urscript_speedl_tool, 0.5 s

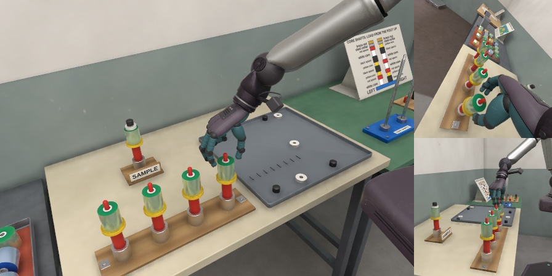R 14 453 620, 0 100 -1, -97 0 -25, 52, tips 15 13 124, 24 80 125, 6 80 125, -10 41 59, -21 39 54. Base. Camera 628, -4 53 84, 100 7 0

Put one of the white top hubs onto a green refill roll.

speedl(in_tool([-0.013, -0.098, -0.153, 0.00, 0.00, -0.08]), a=5)
rq_move(119)
set_thumb([0.000, 0.000, 0.000])
set_index([0.000, 0.000, 0.000])
set_middle([0.000, 0.000, 0.000])
set_ring([0.000, -0.001, 0.007])
set_little([-0.001, 0.000, 0.007])
set_base([0.000, 0.000, 0.000])
